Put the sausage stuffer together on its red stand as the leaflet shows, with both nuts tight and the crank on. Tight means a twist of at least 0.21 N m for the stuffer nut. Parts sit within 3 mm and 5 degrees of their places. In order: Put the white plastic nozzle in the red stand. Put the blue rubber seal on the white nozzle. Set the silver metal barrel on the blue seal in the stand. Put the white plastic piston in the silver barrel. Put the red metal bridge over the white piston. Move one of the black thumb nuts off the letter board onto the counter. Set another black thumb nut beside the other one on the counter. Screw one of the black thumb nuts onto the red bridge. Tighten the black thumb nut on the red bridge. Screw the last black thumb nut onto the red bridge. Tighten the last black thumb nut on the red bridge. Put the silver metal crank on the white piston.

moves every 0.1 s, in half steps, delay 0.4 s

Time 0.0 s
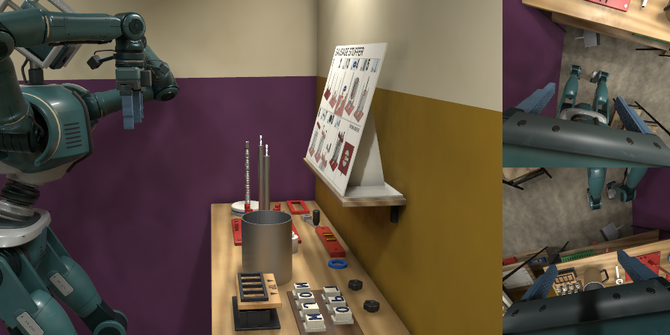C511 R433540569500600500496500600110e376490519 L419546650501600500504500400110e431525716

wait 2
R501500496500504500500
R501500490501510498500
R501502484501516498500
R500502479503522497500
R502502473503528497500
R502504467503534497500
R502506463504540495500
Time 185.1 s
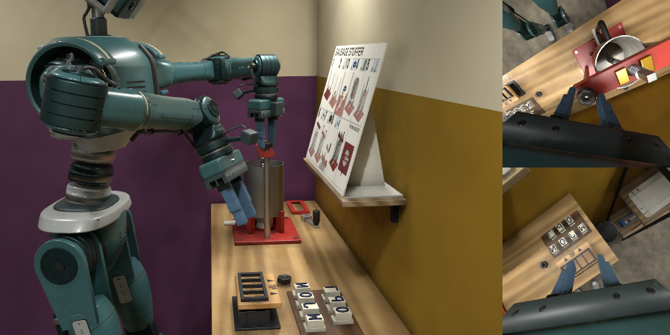C511 R497578505540591486466500406041e435516451 L512563628499600500561500579040e478511696

L500500500500500500497
L500500500500500500497
L500500500500500500497
L500500500500500500497
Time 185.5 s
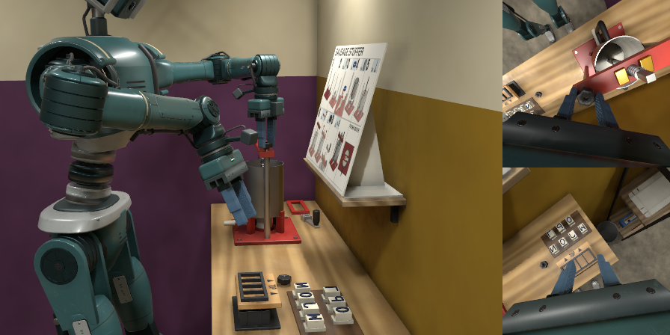C511 R497578505540591486466500406041e435516451 L512563628499600500561500579034e477511696

L500500500500500500497
hold
L500500500500500500497
hold
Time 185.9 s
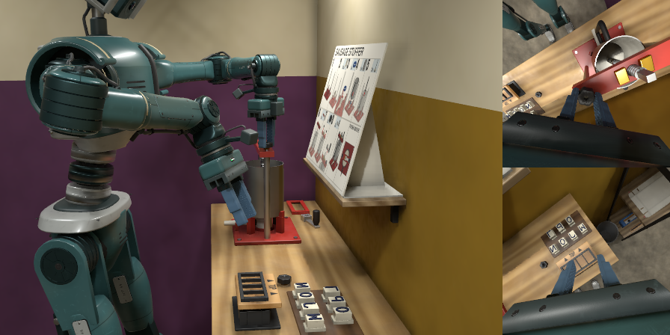C511 R497578505540591486466500406041e435516451 L512563628499600500561500579028e477511696

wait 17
L500500500500510500500
L500500500500540500500
L500500500500566500500
L500500500500576500500
L500500500500578500500
L500500500500580500500
L500500500500578500500
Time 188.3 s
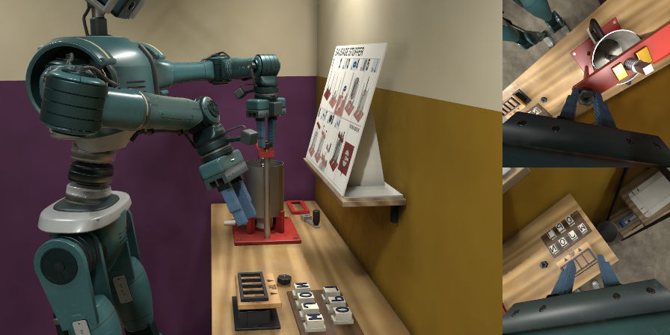C511 R497578505540591486466500406041e435516451 L512563628500600500580500560028e478512696

L500500500500580500500
L500500500500578500500
L500500500498578499500
L500500500498578499500
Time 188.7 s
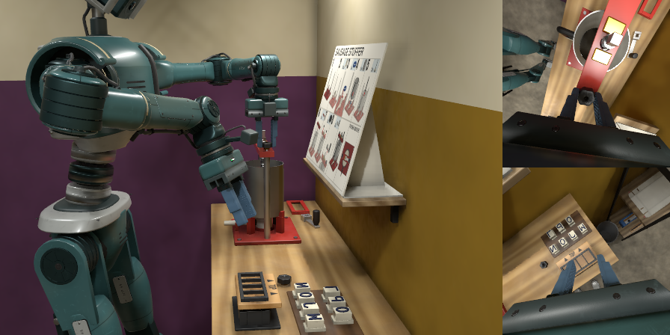C511 R497578505540591486466500406041e435516451 L512563628500600500599500511028e478512696

L500500500500580500500
L500500500500580500500
L500500500500578500500
L500500500500578500500
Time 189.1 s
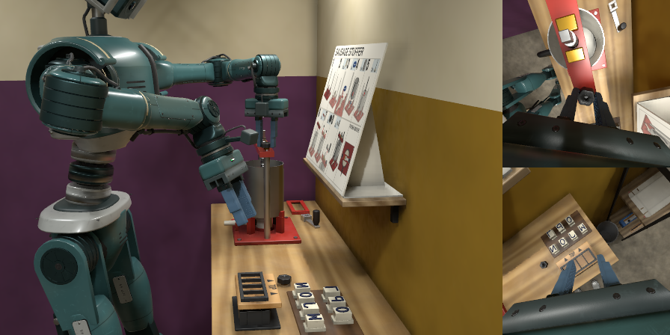C511 R497578505540591486466500406041e435516451 L511563628500600500589500454028e478513696

L500500500500580500500
L500500500500580500500
L500500500500578500500
L500500500500578500500
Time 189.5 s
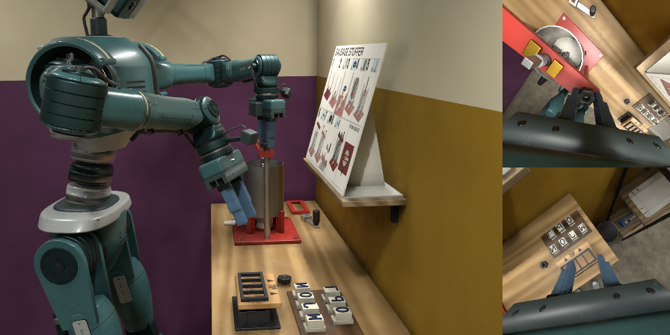C511 R497578505540591486466500406041e435516451 L511563629500600500547500412028e478514695

L500500500500578500500
L500500500500580500500
L500500500500570500500
L500500500500540500500
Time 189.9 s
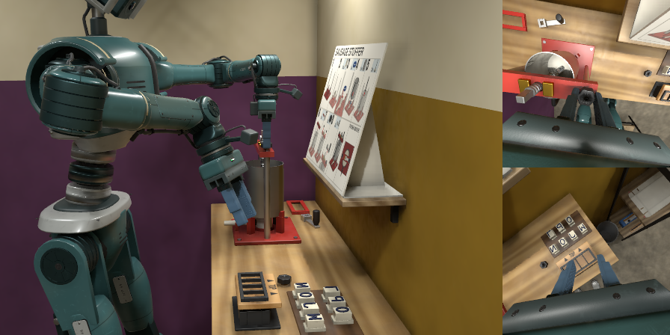C511 R497578505540591486466500406041e435516451 L511563629500600500489500401028e478515695

hold
hold
L500500500500500500515
hold
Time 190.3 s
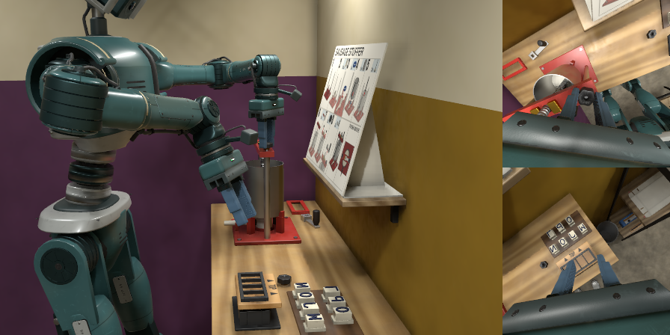C511 R497578505540591486466500406041e435516451 L511563629500600500440500420028e478515695

hold
hold
hold
hold
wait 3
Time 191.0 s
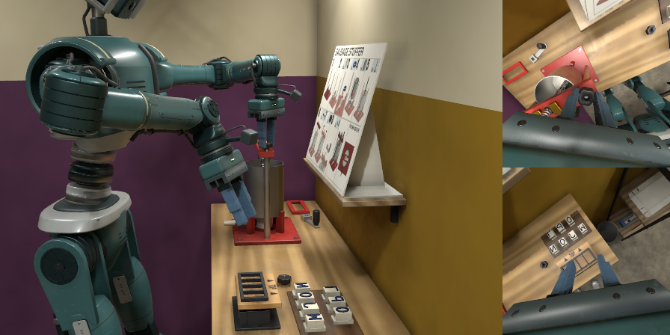C511 R497578505540591486466500406041e435516451 L511563629500600500439500421035e478515695

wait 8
L500500500500492500500
L500500500500470500500
L500500500500448500500
L500500500500440500500
L500500500500438500500
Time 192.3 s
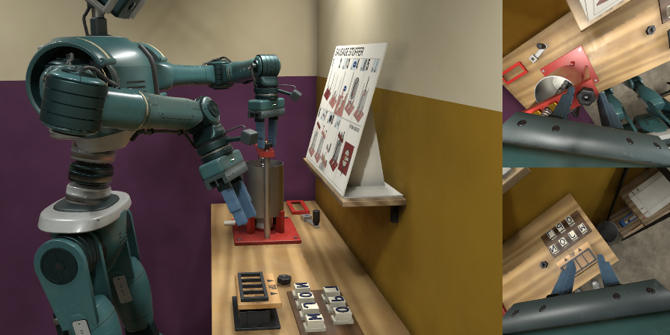C511 R497578505540591486466500406041e435516451 L511563629500600500439500421043e478515695

L500500500500438500500
L500500500500440500500
L500500500500440500500
L500500500500438500500
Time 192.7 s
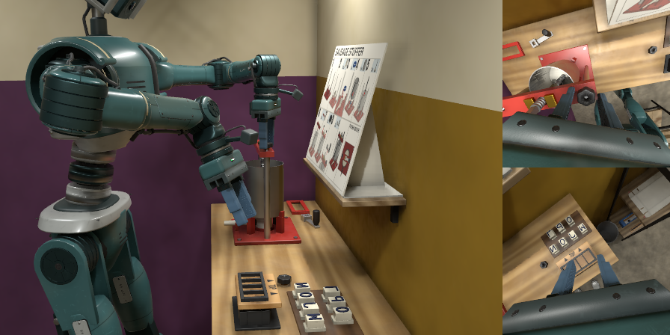C511 R497578505540591486466500406041e435516451 L511563629500600500473500404043e478516695

L500500500500438500500
L500500500500440500500
L499500502500440500500
L499500502500438500500
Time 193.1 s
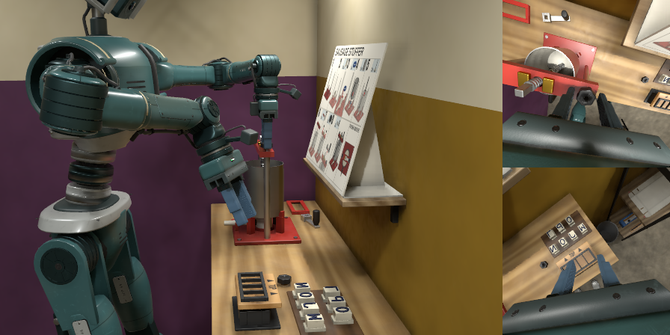C511 R497578505540591486466500406041e435516451 L511563629500600500513500401043e478516695

L498500499500440500500
L499500497500440500500
L501500498500440500500
L500500500500440500500
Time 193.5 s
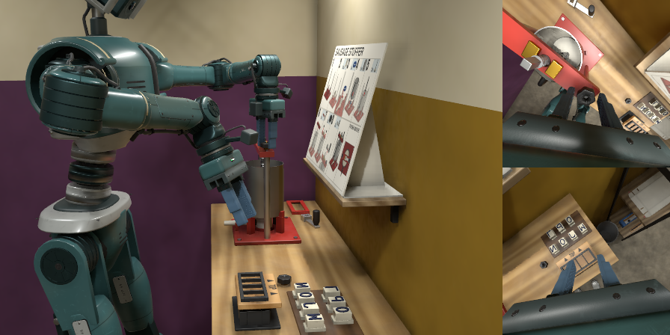C511 R497578505540591486466500406041e435516451 L511563629500600500562500421043e478517695

L500500500500440500500
L500500500500438500500
L502500501500438500500
L502500501500440500500
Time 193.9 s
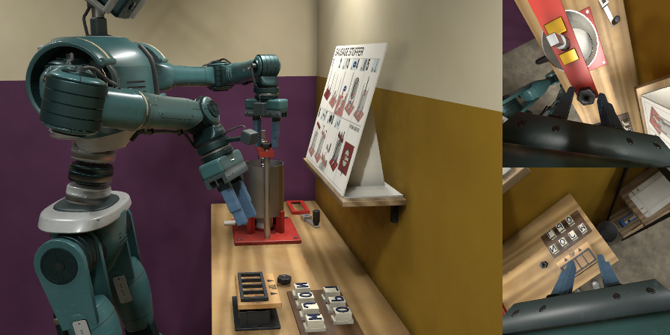C511 R497578505540591486466500406041e435516451 L511563628500600500588500452043e478517695

L499500502500440500500
L499500502500438500500
L500500500500438500500
L500500500500440500500
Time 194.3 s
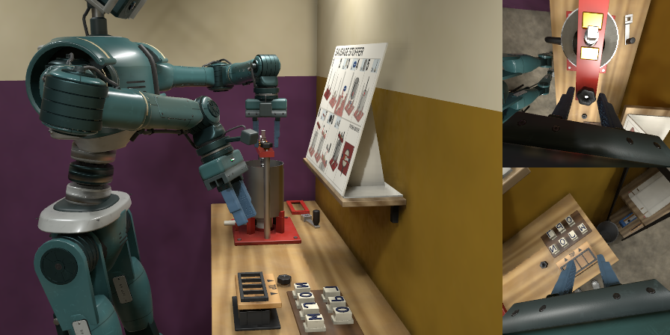C511 R497578505540591486466500406041e435516451 L512563628500600500600500502043e478517695

L498500499500440500500
L498500499500440500500
L500500500500446500500
L500500500500470500500
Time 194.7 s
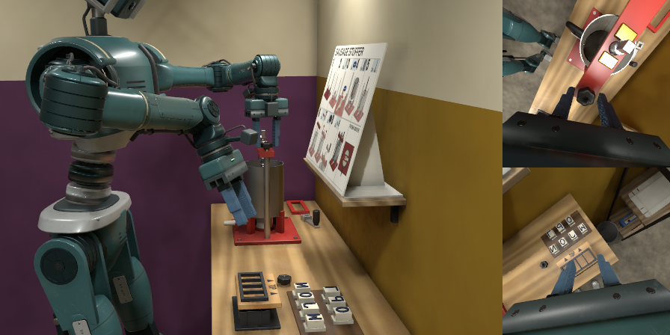C511 R497578505540591486466500406041e435516451 L512563628500600500591500542043e478518696

L501500498500492500500
hold
L502500501
hold
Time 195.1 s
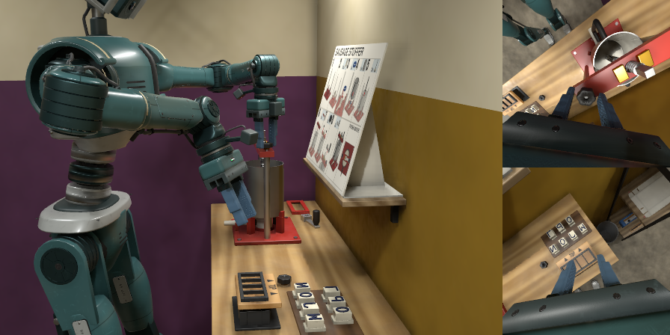C511 R497578505540591486466500406041e435516451 L512563628500600500562500578043e478518696

hold
hold
L500500500500500500497
hold
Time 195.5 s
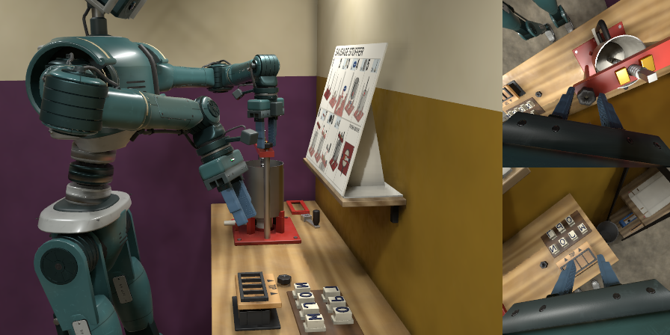C511 R497578505540591486466500406041e435516451 L512563628500600500561500579043e478518696

L500500500500500500497
L500500500500500500497
L500500500500500500497
L500500500500500500497
L500500500500500500497
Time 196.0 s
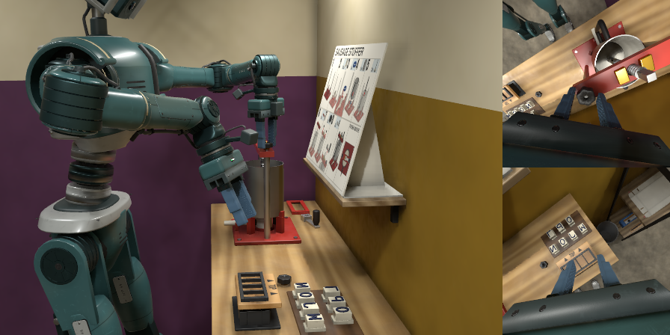C511 R497578505540591486466500406041e435516451 L512563628500600500561500579038e478518696

L500500500500500500497
L500500500500500500497
L500500500500500500497
L500500500500500500497
